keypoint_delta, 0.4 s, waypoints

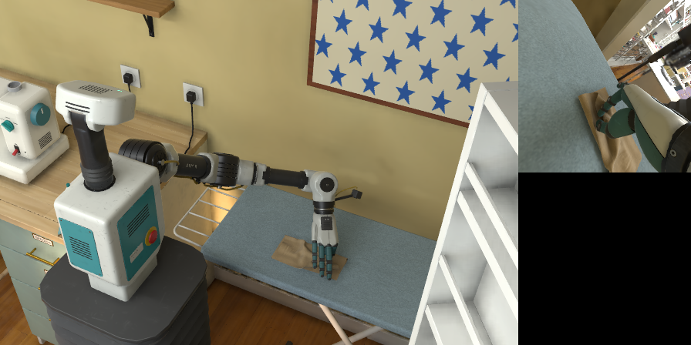R 212 1449 1301, -7 100 0, 11 1 -99, 52, tips 15 34 124, 21 54 126, 4 147 108, -17 140 103, -36 120 88. Camera 1490, 0 65 76, 100 -1 0

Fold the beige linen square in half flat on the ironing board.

R500506500500500495500500504t500500500i500500500m500499501r500500500l500500500
